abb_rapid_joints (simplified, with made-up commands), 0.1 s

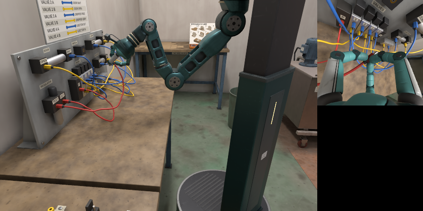R joints -52 38 124 15 -110 104, 437 391 1048, 73 23 -64, 44 -88 19, 9, tips 0 -15 137, 6 4 132, -14 8 136. Torso joints 586. Base. Camera -510 860 1290, 71 -56 -42, -62 -78 -2
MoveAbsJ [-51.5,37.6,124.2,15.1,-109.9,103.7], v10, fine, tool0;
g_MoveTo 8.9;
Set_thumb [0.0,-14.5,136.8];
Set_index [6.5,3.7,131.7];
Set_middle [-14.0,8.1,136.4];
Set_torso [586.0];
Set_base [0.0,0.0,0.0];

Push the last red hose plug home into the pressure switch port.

MoveAbsJ [-45.2,41.5,117.9,28.1,-107.4,99.7], v600, fine, tool0;
g_MoveTo 0.0;
Set_thumb [0.0,-7.0,131.3];
Set_index [5.0,2.2,132.2];
Set_middle [-3.5,-0.4,127.9];
Set_base [0.1,0.0,0.0];
